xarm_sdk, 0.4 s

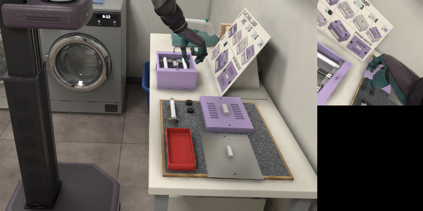R 540 -11 165, 1 1 -100, 100 4 1, 24, tips 15 27 124, 24 66 126, 6 66 125, -10 40 66, -22 39 60. Base. Camera 369 -1260 685, 4 86 -50, 100 -1 5
arm.set_servo_cartesian([539.5, -10.9, 165.4, 179.3, -0.8, 92.6])
arm.set_gripper_position(210)
arm.move_thumb(15.3, 27.2, 124.1)
arm.move_index(23.9, 65.7, 125.5)
arm.move_middle(6.3, 66.1, 124.9)
arm.move_ring(-9.7, 40.2, 65.7)
arm.move_little(-21.6, 38.8, 59.6)
base.move(0.0, 0.0, 0.0)

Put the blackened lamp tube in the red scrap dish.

arm.set_servo_cartesian([503.1, 123.0, 166.2, 179.8, -0.1, 91.6])
arm.set_gripper_position(212)
arm.move_thumb(15.4, 27.1, 124.1)
arm.move_index(24.0, 65.8, 125.5)
arm.move_middle(6.3, 66.2, 124.9)
arm.move_ring(-9.5, 40.2, 65.2)
arm.move_little(-21.1, 38.9, 58.9)
base.move(-0.1, -0.1, 0.0)
